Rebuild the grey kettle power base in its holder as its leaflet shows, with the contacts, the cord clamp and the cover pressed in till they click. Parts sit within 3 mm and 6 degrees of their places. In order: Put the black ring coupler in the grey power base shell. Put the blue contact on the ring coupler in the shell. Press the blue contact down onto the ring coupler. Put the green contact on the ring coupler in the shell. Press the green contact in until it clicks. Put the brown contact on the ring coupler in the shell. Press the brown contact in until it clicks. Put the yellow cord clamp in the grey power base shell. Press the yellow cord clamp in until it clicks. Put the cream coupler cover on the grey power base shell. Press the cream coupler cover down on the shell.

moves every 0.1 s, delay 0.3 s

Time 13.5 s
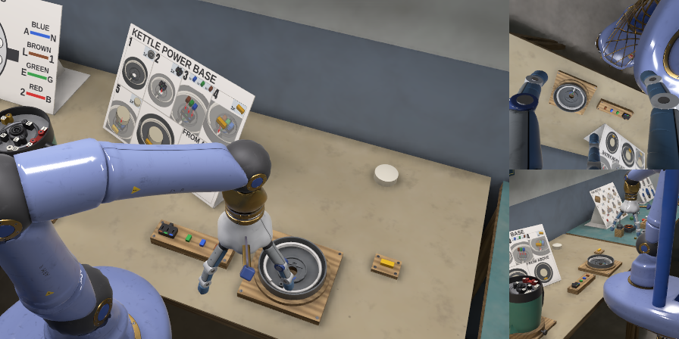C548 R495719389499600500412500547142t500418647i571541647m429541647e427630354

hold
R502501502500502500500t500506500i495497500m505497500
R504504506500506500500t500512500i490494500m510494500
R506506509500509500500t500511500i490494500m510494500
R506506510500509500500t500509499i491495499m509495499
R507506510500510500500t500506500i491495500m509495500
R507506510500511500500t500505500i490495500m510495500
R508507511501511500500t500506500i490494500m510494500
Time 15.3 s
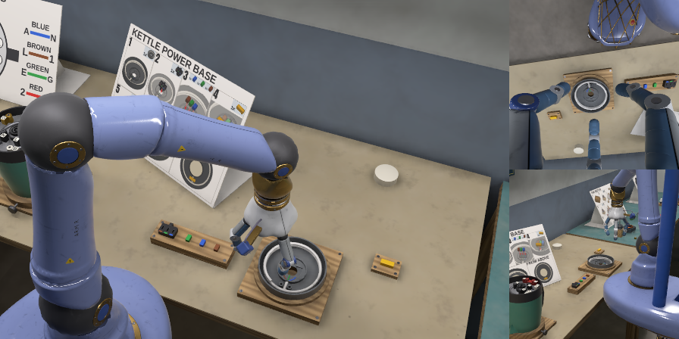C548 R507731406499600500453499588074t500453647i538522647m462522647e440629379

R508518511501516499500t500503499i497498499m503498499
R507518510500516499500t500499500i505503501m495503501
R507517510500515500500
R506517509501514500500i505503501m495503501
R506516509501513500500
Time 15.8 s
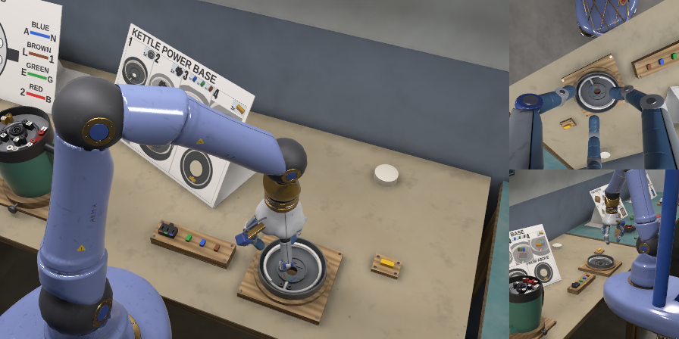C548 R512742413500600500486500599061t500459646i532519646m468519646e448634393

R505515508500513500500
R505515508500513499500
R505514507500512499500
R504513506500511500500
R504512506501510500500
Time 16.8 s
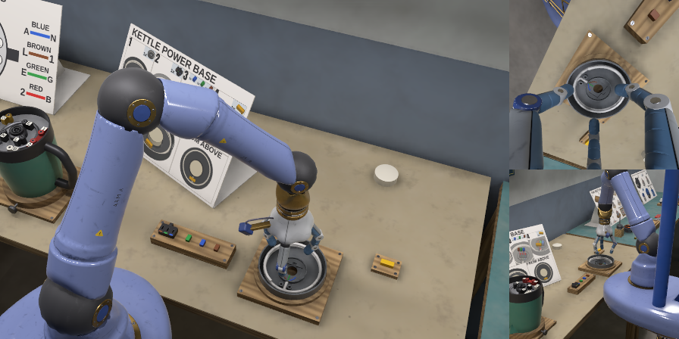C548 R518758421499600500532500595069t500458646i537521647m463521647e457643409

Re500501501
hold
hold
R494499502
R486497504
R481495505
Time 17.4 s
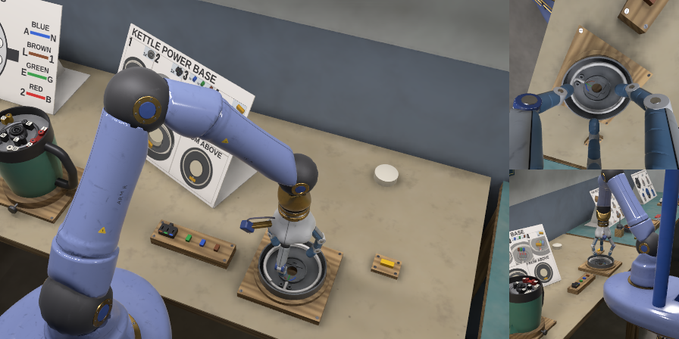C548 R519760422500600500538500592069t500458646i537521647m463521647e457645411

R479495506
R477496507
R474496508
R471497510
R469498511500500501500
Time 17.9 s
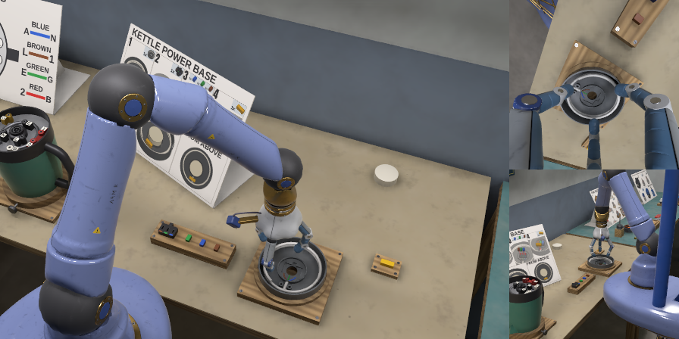C548 R510758425501600501538499592069t500458646i537521647m463521647e450641409

R468499512
R467500513
R467501512e483496497
R469501511e484497497
R470502511e486497497
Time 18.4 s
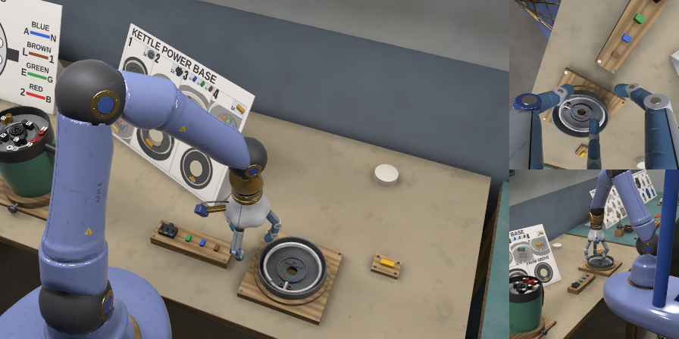C548 R495757430500600501538499592069t500458646i537521647m463521647e442637406

R471502511
R473501510
R477500509
R479501509
R480501508
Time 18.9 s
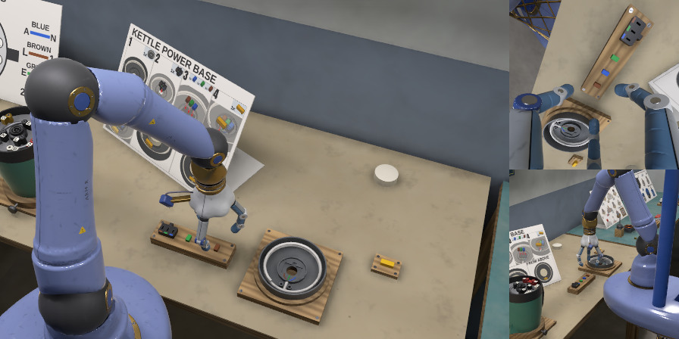C548 R476758438500600500538499592069t500458646i537521647m463521647e432635403

R486501505
R494500502
hold
hold
R495500504t500503500i497498500m503498500
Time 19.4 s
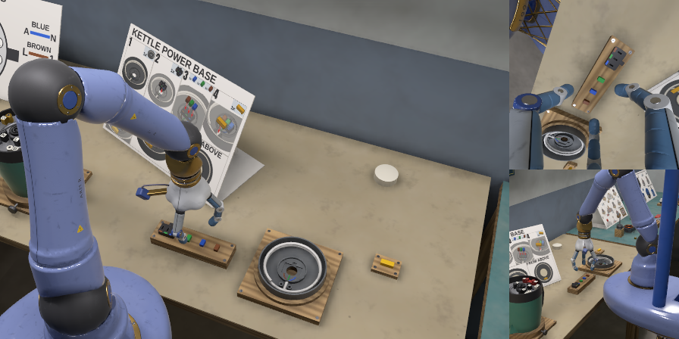C548 R466759442500600500538500592069t500458646i537521647m463521647e429635403

R489501508t500505500i496497500m504497500
R485502510i496497500m504497500
R483502512t500501500i499499500m501499500
R482504513t500508498i489494497m511494497
R481506513t500502500i498499500m502499500
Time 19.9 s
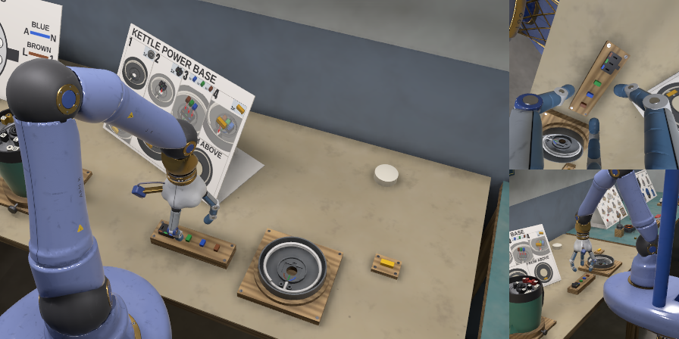C548 R463759444500600500538500592063t500461646i534520647m465520647e427635404

R484510512t500506499i491495498m509495498
R488514510t500498501i503502501m497502501
R492514507
R495513504
R497508502
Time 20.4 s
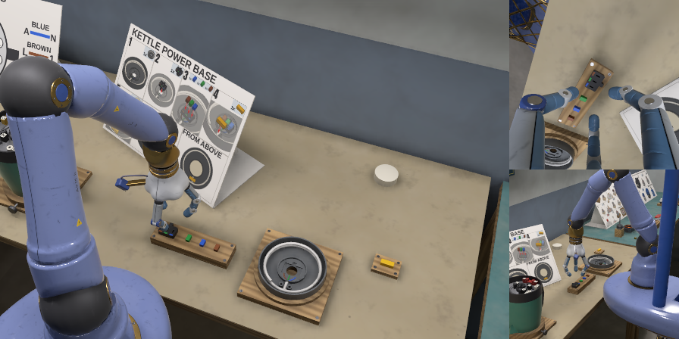C548 R454763451500600500538500592047t500467646i527515645m473515645e423638410

hold
hold
hold
hold
hold
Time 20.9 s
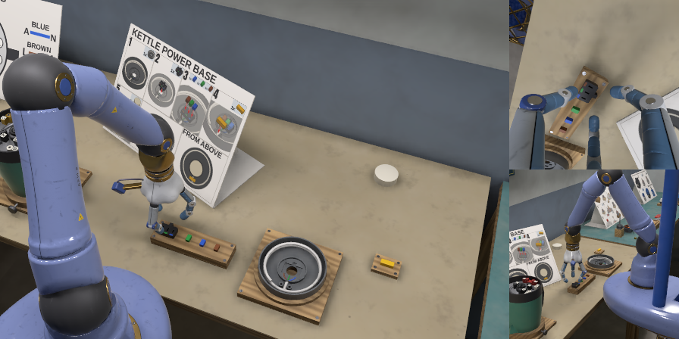C548 R452768453500600500538500593055t500464646i531518646m469518646e423640413

hold
hold
hold
hold
Rt500496500i492496500m508496500
hold
Ri493496500m507496500
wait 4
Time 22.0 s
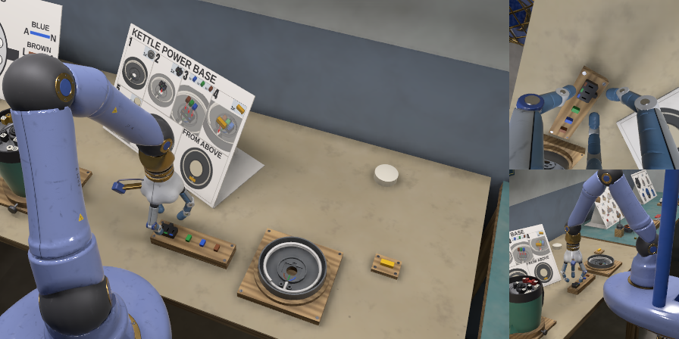C548 R452768453500600501538500593046t500461646i523514646m477514647e423640413

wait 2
R501502500
R502504500
R503506500
R503507499
R502507499e499504507
R501508500
R501508500
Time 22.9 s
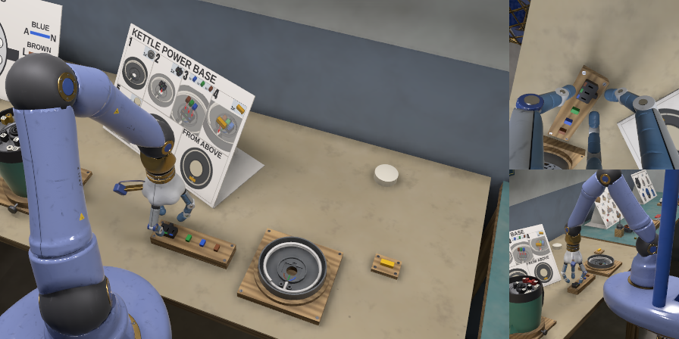C548 R453770453500600500538500593046t500460646i523513646m477513646e424642415

R501507500
R500506500
R500506500
hold
hold
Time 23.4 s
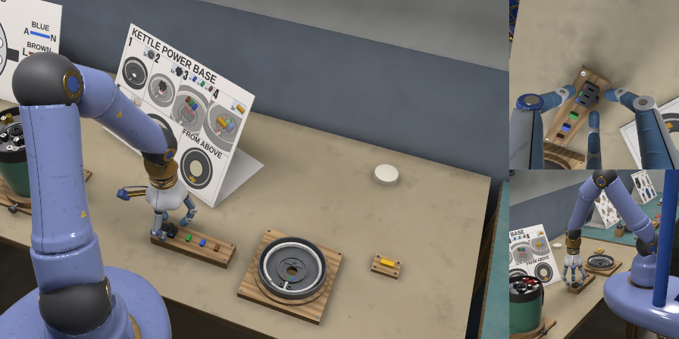C548 R453774453500600500538500593045t500460646i523513646m477513646e424644419

hold
Rm499501501
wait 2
Rm498501501
hold
R500501499
R500502499
hold
Rm499500500
hold
Rm498500500
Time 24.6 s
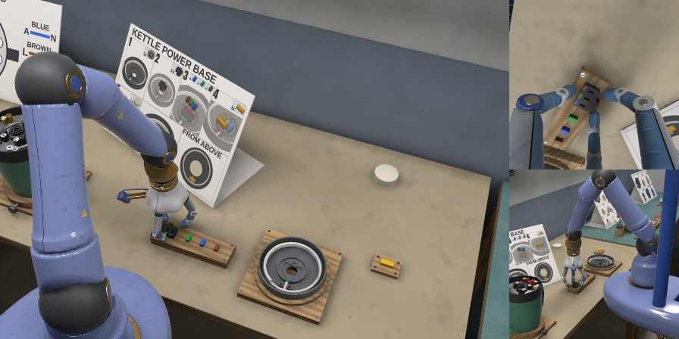C548 R453775453500600501538499592045t500460646i523513646m477513646e425644419

Rt500508500i496498501m503497501
Rt500507501
Rt500507501i497498501
Rt500508500i498499500m502499500
Rt500509499i500500501m500500501
Rt500510499m498500501
Rt500511498i502499501
hold
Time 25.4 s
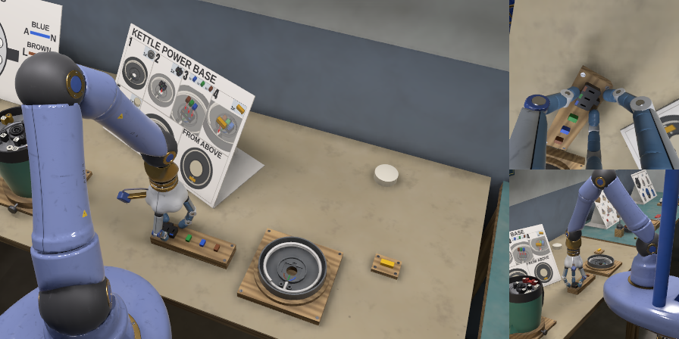C548 R453775453500600501538499592036t500469647i520512647m480512647e425644419

hold
Rt500504498
Rt500506497
hold
Rt500509496
Rt500511496
Rt500513495
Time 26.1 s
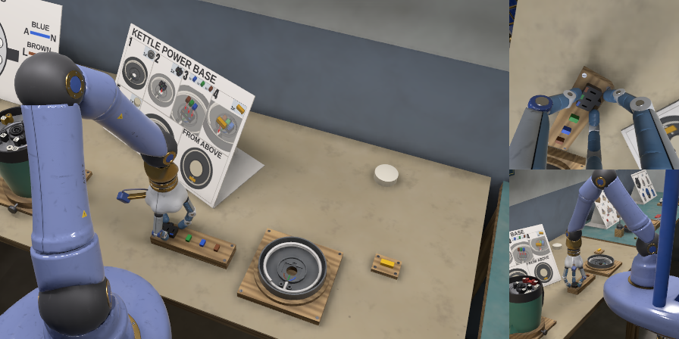C548 R453775453500600501538499592035t500471647i520513647m480512647e425644419

hold
hold
R500502501
R500501501
R500500502t500500502i501499501
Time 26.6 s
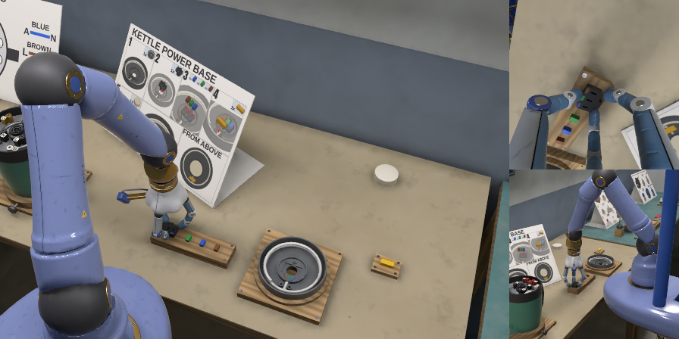C548 R453775452500600501538499592034t500473646i520513647m480512647e425644419

R500499502i500499500m499499500
R501497501t500500502i499499500m500499500
R501496501t500503501i498499500
R500497500t500505499
R500498500t500506497
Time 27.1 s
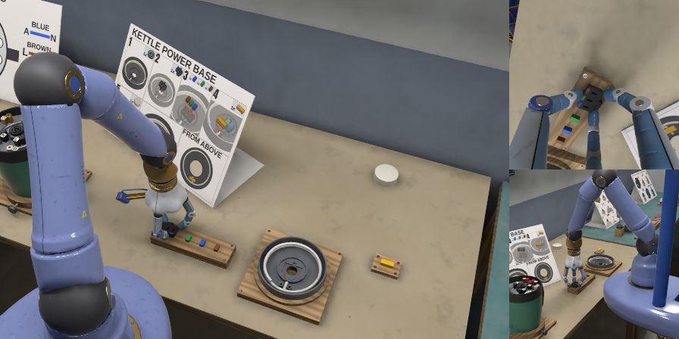C548 R453775452500600500538500593035t500471648i521512648m478511648e424643418

Rt500504497
Rt500502497i498499500
Rt500502497
Rt500503497i498499500
Rt500504498
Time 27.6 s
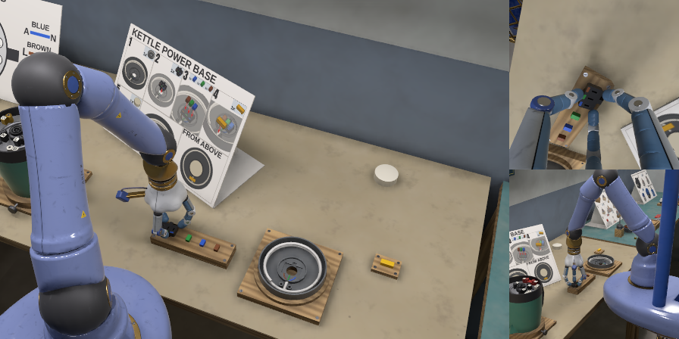C548 R453773452500600501538500593033t500473647i520512648m479511648e424643417

Rt500505499
Rt500505501i498499500
R500500500t500504502
R500501499t500504502
R499502499i498498500
R499503499t500503499i497498500
R500502498t500502497m501499500
R500502498t500497498i498498500
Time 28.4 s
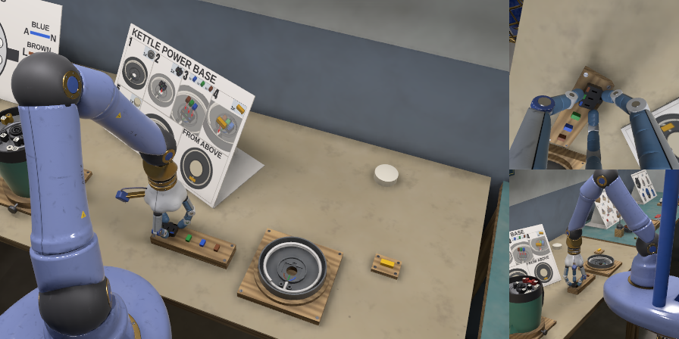C548 R453774452500600500538500593032t500474648i518511649m479511648e424643417

hold
Rt500501500
Ri498498500m501499500
Rt500502500m502498500
Rt500501500i499499500m501499500
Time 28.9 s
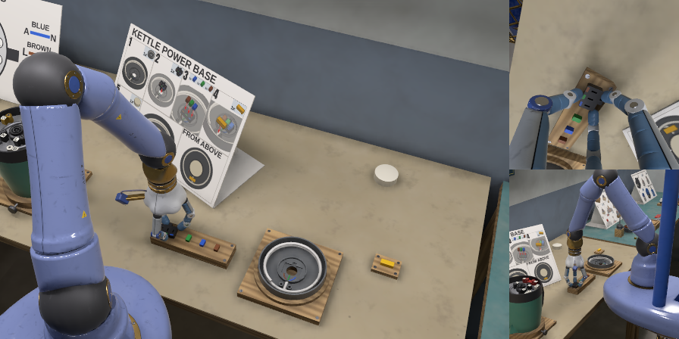C548 R453774451500600501538499592031t500473647i516511650m479511648e424643417

Rt500499500i500500499m500500499
R500501500i501500500m499501500
Rt500498500i502501500m498501500
Rt500497500i503501500m498501500
Rt500496500i504502500m497502500
Rt500493500i510505499m493504499
Rt500493500i516508498m493505499
Rt500496499i515506497m496504499
Rt500501499i506502498m499502499
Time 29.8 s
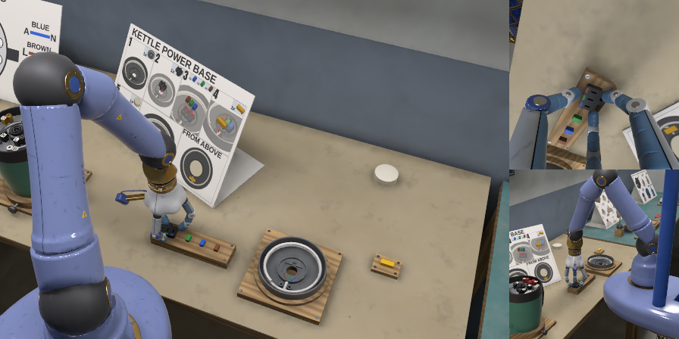C548 R453775451500600501538500592040t500467647i519513649m475513648e424643418

Rt500503500i500499500
R500501500t500503500
Rt500502500i498499500
R500501500
hold
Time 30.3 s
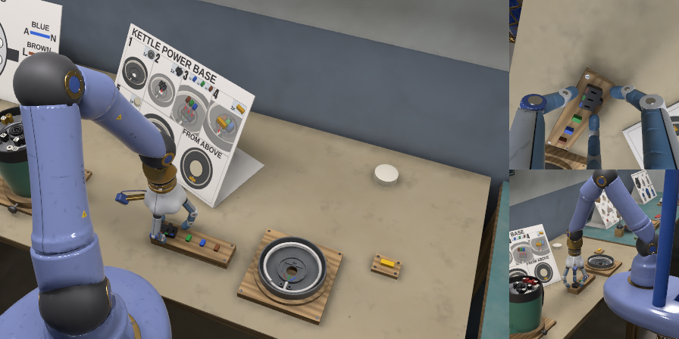C548 R453775451500600501538500592053t500465647i530518647m471517647e424643418

hold
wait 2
R500500500500497500500
R500500500500493500500
R500500500500492500500
R500500500500493500500
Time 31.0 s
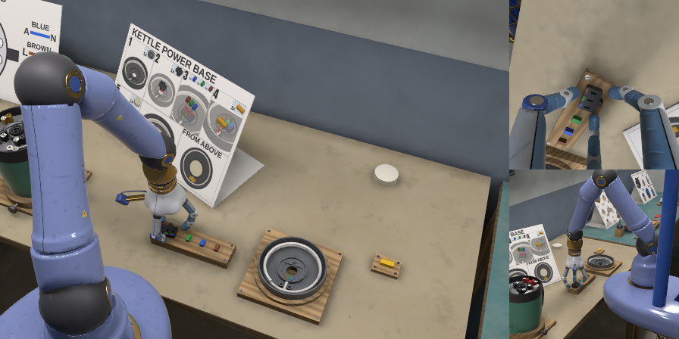C548 R453775451500600501536500593051t500467646i529517646m471516646e425643418

R500500500500496500500
hold
hold
Rt500505500i496497500m505497500
Rt500511500i491494500m509495500
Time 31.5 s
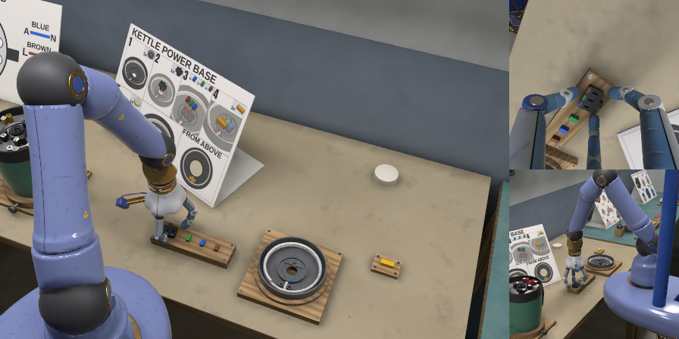C548 R453775451500600501527500596051t500467646i529517646m471516646e426643418

Rt500512500i490494500m510494500
Rt500502499i497498499m503498499
Rt500504498i494496497m506497497
Ri494496497
Ri496498499m503498499
Ri499499500m501497500
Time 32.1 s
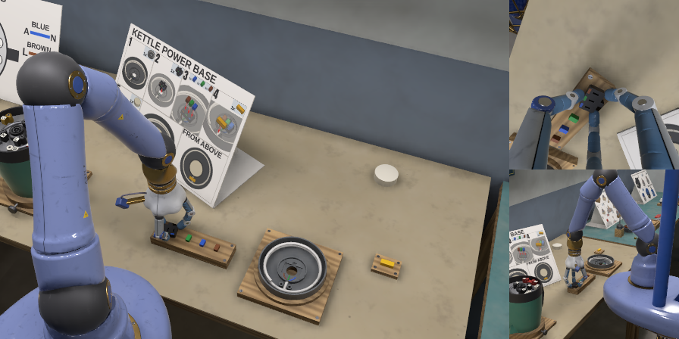C548 R453775451500600501527500596035t500474647i523513647m479512646e426643418

Rm500497500
Ri500498500
hold
R500499500
R500497499
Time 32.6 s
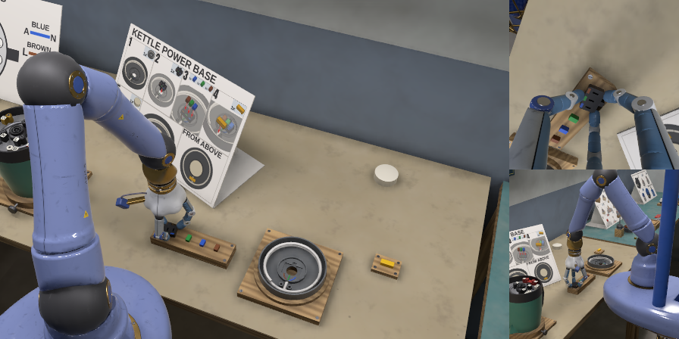C548 R453775451500600500527500596032t500475646i520512646m480512646e426643418

R500496499
R500496499
R500495500
R500494500
R500494500
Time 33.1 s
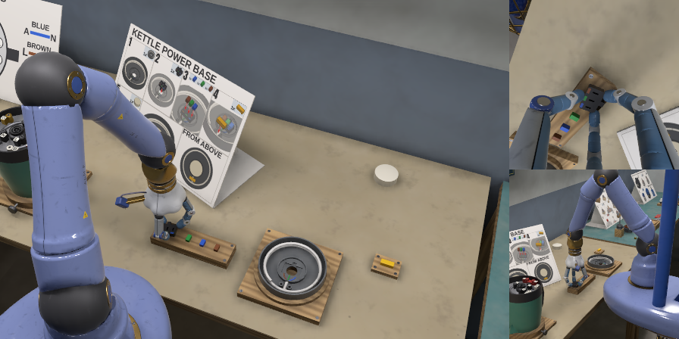C548 R453774451500600501527499596032t500475646i520512646m480512646e425642416

R500495500t500505498i500497499m500496499
R500495500
R500495500
R500496499t500503499i498497499m504499499
R500496500t500501500m503501500
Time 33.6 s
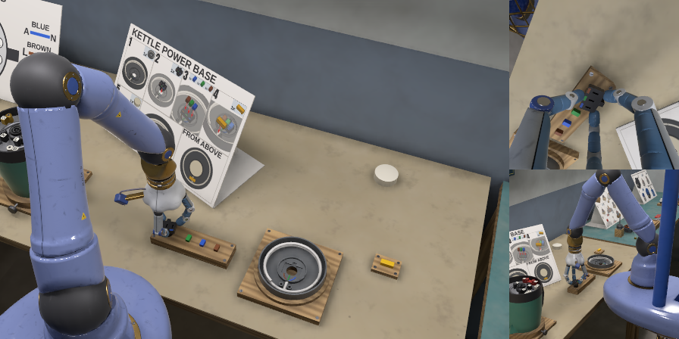C548 R453771451500600501527499596031t500476646i521512646m479510646e425641414

R500497500
Ri496498499m501500500
hold
Ri495498499m501499499
hold
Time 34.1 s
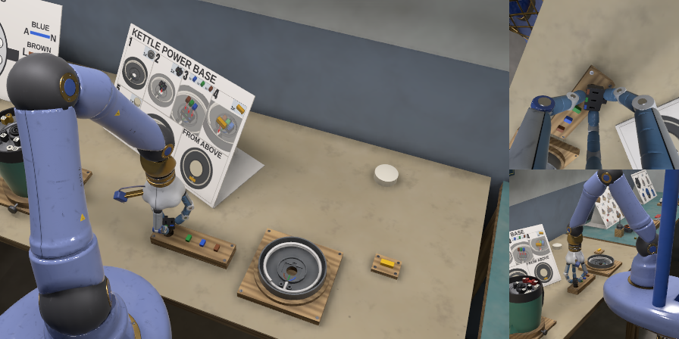C548 R453769451500600501527500596030t500477645i522511646m481510645e424640413

hold
R500492500
R500485500
R501482499
R504484499i496498499
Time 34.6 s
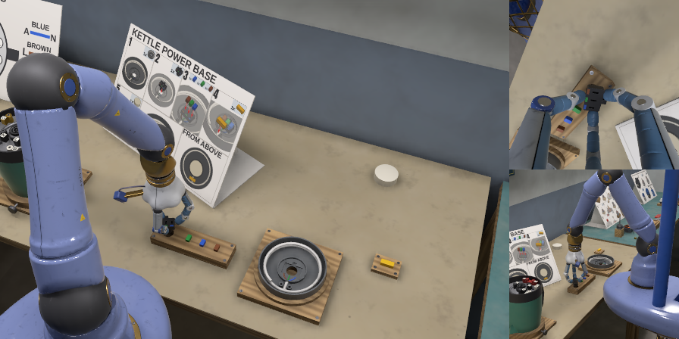C548 R453768451500600501527500596030t500477646i521511646m481509645e424639412

R509486497500502500500t500501500
R513489495500503500500
R517494494500504500500m502499499
R520497493500504500500
R522498492500504500500i496499498
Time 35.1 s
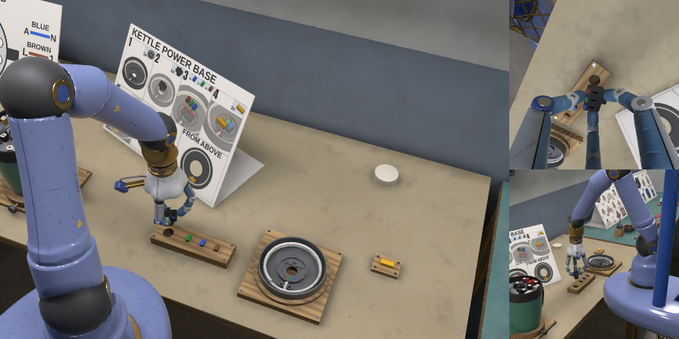C548 R456760450500600501529499596030t500477646i521511646m480509645e425636405

R523499491500505499500
R524500491500505499500
R525500491501505500500i497498499e506502503
R526499490501506500500
R526499490500505499500
